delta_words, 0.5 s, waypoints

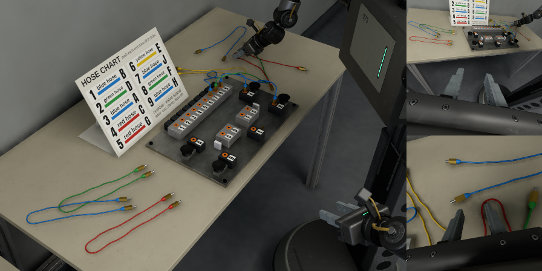R 166 1198 1866, -61 70 36, 50 0 86, 40. L 309 903 751, -44 50 75, 86 0 50, 40. Base. Camera 1232, 1 67 74, 100 -1 0

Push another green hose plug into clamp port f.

R right 52 up 26 away 47 tipaway 5 cw 10 tipleft 8 L right 0 B500500500
